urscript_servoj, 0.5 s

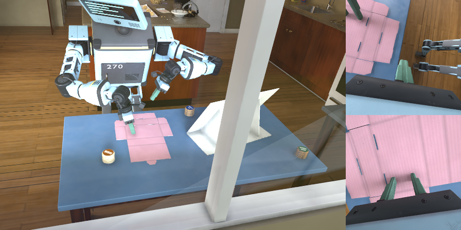R joints 104 15 -74 78 78 -84 -30, 573 -3 16, 1 26 -96, 100 0 1, 40. L joints 99 60 -70 137 90 -69 -17, 366 138 76, 0 -50 -86, -100 0 0, 0. Torso joints 329. Base. Camera 1790 -167 882, -81 25 -53, 24 97 8
servoj([1.8236, 0.2563, -1.2923, 1.3651, 1.3596, -1.4588, -0.5275]) # right
rq_move(163) # right
servoj([1.7277, 1.0551, -1.2159, 2.3969, 1.5764, -1.2051, -0.2891]) # left
rq_move(255) # left
set_torso([0.329])
set_base([0.000, 0.000, 0.0000])

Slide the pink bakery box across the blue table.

servoj([1.7801, 0.3642, -1.2932, 1.5789, 1.3420, -1.4737, -0.4299]) # right
rq_move(162) # right
servoj([1.7289, 1.0535, -1.2160, 2.3965, 1.5763, -1.2067, -0.2876]) # left
